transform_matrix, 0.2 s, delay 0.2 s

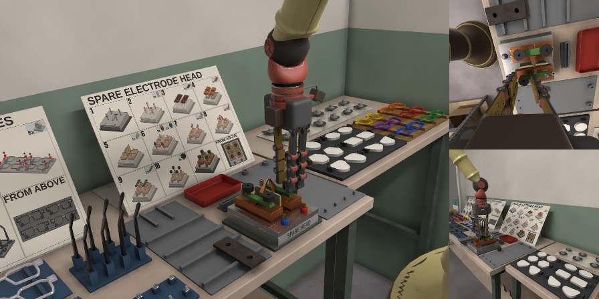R 572 54 927, -1 0 -100, 95 31 -1, 32. Base. Camera -192 401 1342, 89 -25 -38, -29 -96 -5
matrix: -0.313 0.950 -0.010 0.572 0.950 0.313 -0.003 0.054 0.000 -0.010 -1.000 0.927; gripper: 0.032
base: 0.000 0.000 0.000

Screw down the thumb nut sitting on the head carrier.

matrix: -0.931 0.366 -0.008 0.571 0.366 0.931 -0.002 0.054 0.007 -0.005 -1.000 0.927; gripper: 0.015
